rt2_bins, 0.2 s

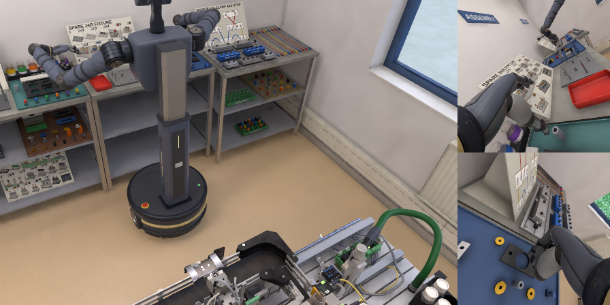R 569 -476 93, -1 0 -100, -12 -99 0, 0, tips 21 44 80, 18 47 124, 6 44 74, -10 40 66, -22 39 59. L 581 328 143, 15 -48 -86, -25 83 -50, 96, tips 15 12 123, 21 -106 124, 4 -106 125, -13 -107 122, -28 -104 102. Base. Camera -1597 701 1247, 61 -45 -65, -53 -84 8

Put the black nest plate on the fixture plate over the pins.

0 127 127 117 128 128 128 255 128 128 128 128 128 128 128 128 128 128 128 128 128 128 128 128 128 128 128 128 128 0 128 128 128 128 128 128 128 128 128 128 128 128 128 128 128 128 128 128
